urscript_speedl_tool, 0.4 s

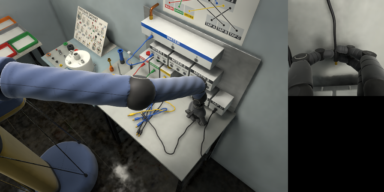R 256 1154 664, 7 100 5, -59 0 81, 7, tips 0 -17 158, 15 10 160, -15 16 160. Base. Camera 1961, -5 80 60, 100 6 0

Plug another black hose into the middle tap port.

speedl(in_tool([-0.001, 0.001, -0.010, 0.00, 0.00, 0.00]), a=5)
rq_move(255)
set_thumb([0.000, 0.000, 0.000])
set_index([0.000, 0.000, 0.000])
set_middle([0.000, 0.000, 0.000])
set_base([0.000, 0.000, 0.000])
